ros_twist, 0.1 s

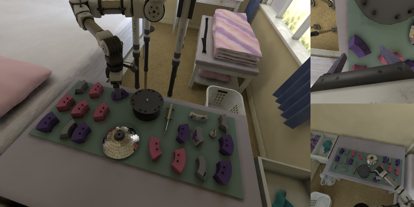R 597 -70 87, 0 0 -100, 93 36 0, 99. Base. Camera 1068 210 604, -63 -12 -76, -26 96 7

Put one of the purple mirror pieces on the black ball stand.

twist: {linear: {x: 0.010, y: 0.017, z: -0.005}, angular: {x: 0.00, y: 0.00, z: -0.62}}
gripper: {position: 0.101}
cmd_vel: {linear: {x: 0.000, y: 0.000}, angular: {z: 0.00}}
